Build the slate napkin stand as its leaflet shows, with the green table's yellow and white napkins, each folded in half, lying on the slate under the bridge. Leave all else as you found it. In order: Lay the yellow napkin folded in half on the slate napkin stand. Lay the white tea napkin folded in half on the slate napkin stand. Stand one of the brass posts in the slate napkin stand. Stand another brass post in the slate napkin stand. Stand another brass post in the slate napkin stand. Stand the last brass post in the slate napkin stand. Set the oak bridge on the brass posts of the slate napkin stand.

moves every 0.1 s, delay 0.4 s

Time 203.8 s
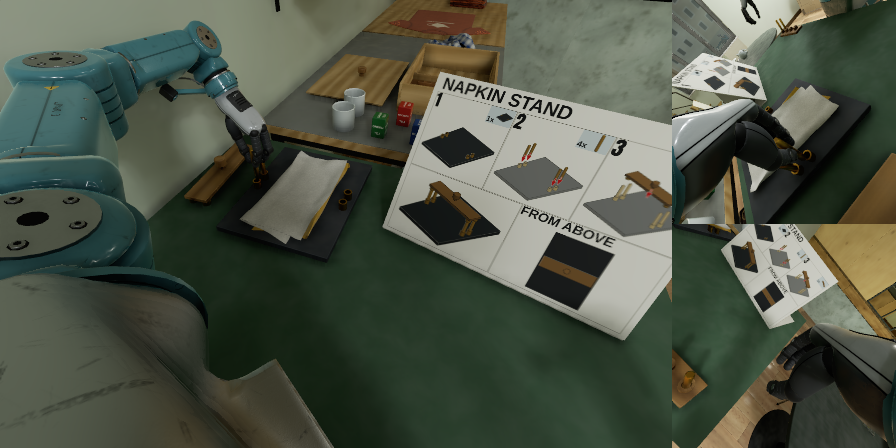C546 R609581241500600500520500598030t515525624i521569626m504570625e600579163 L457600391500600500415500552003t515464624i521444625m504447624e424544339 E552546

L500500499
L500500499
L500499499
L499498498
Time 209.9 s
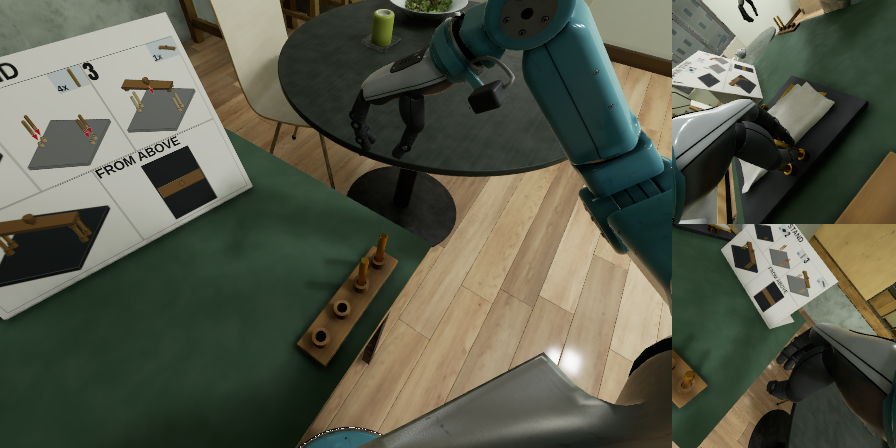C555 R511577338500600500408500540030t515525624i521569626m504570625e586576313 L333602221500600500431500428003t516464624i521444625m504447625e376542178 E474554

hold
hold
hold
Lt500492498i500506498
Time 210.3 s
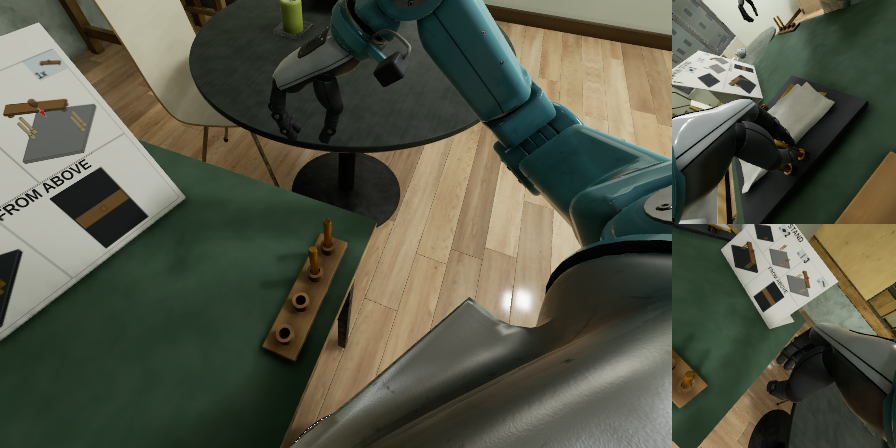C556 R491577338500600500403500522030t515525624i521569626m504570625e569575327 L337601191500600500446500416003t515464624i521444625m504447625e387542156 E463556

Lt500497499i500503499m500501500
Lt500501500i500499500m500499500
hold
Lt500501500i500498500m500498500
Lt500502500i500498500m500497500
Lt500504500i500496500m500495500
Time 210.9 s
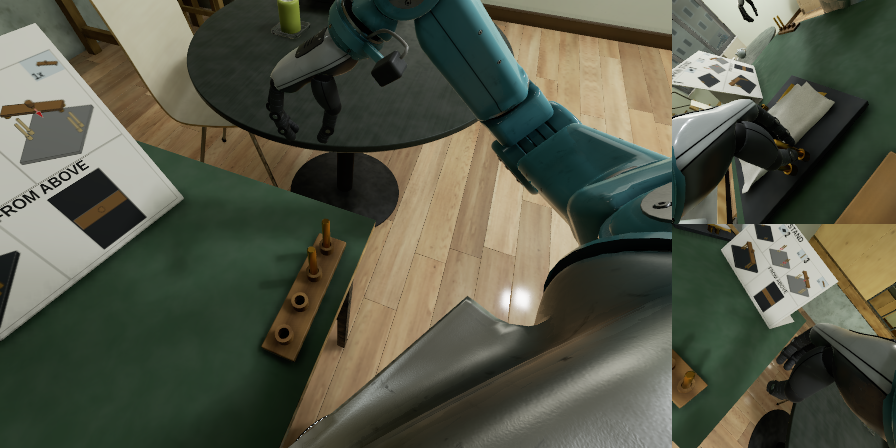C556 R491577338500600500402500522030t515525624i521569626m504570625e569575327 L338601190500600500446500416004t515464624i521444625m504447625e388542156 E463556

Lt500508500i500492500m500489500
Lt500506500
Lt500503500
hold
Lm500499500
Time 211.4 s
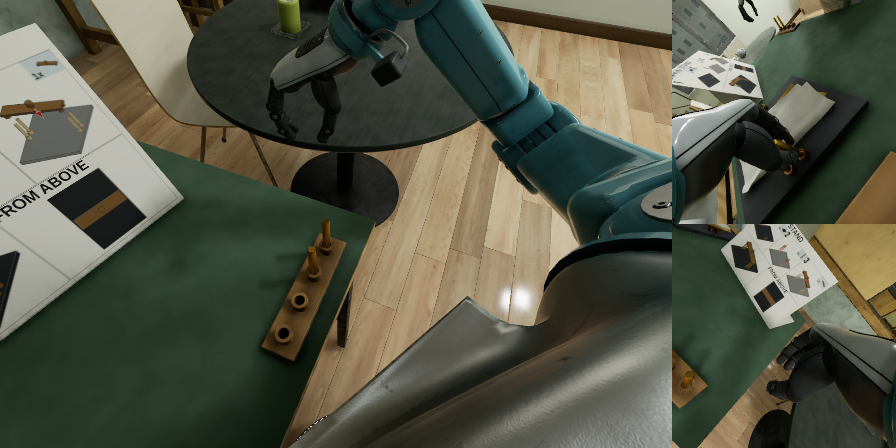C556 R491577338500600500402500522030t515525624i521569626m504570625e569575327 L338601190500600500446500416010t515467624i521441625m504444625e388542156 E463556

hold
L500492500
L500481500
L503471502
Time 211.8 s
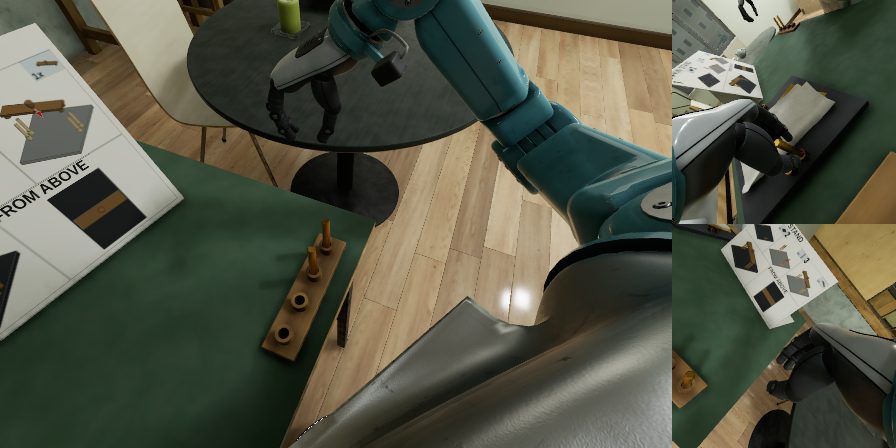C556 R491577338500600500402500522030t515525624i521569626m504570625e569575327 L338601190500600500446500416024t515473624i521434625m504434625e388542156 E463556

L508465506500501500500
L519473515500502500500
L532487527500504500500
L540495533500506500500
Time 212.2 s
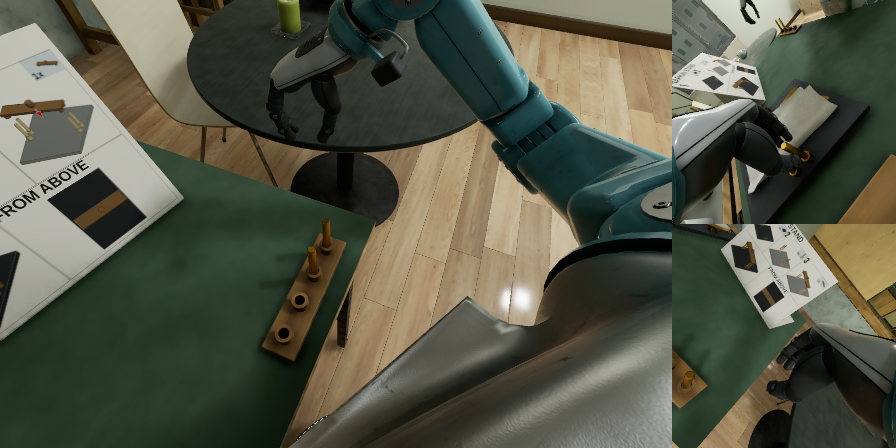C556 R491577338500600500402500522030t515525624i521569626m504570625e569575327 L338596190500600500446500416024t515473624i521434625m504434625e388541155 E463556

L542497535501506499500t500501500m500499500
L543498535501506499500
L543498535501506499500
L543497535501506499500
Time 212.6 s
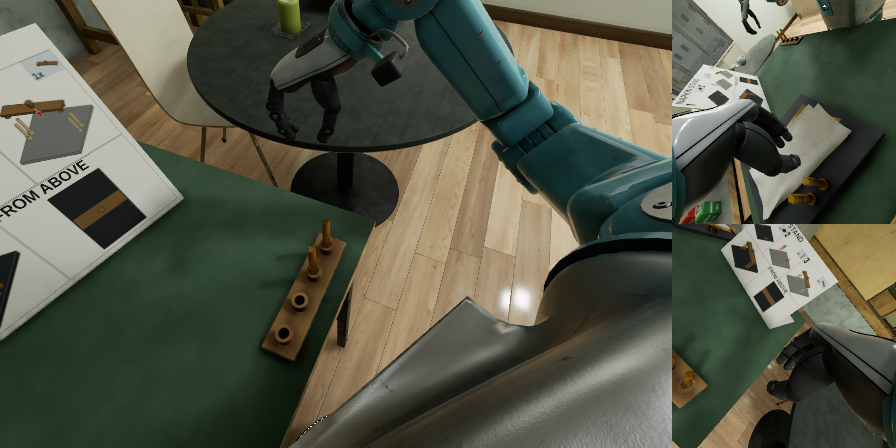C556 R491577338500600500402500522030t515525624i521569626m504570625e569575327 L348587198499600499442499418024t515473624i521434625m504434625e392538149 E463556

L542497535501505499500i500499500
L542498535501505499500
L542498535500506499500
L542498535500506499500
